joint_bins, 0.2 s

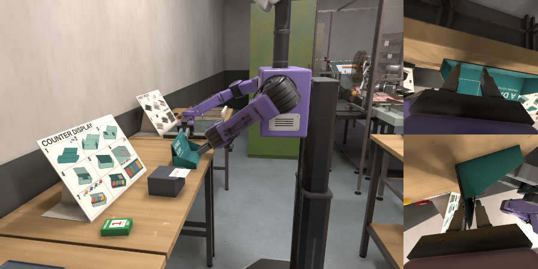R joints 71 60 82 77 5 -79 -83, 514 -216 968, -5 93 -36, -100 -2 8, 24. L joints 53 -15 78 79 -38 119 -117, 416 -179 904, 82 4 -58, -4 100 0, 46. Torso joints 835. Base. Camera 178 1158 1374, 16 -95 -27, -99 -16 -3

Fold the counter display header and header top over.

128 128 128 128 128 128 129 55 128 133 136 131 138 123 124 142 128 128 128 128
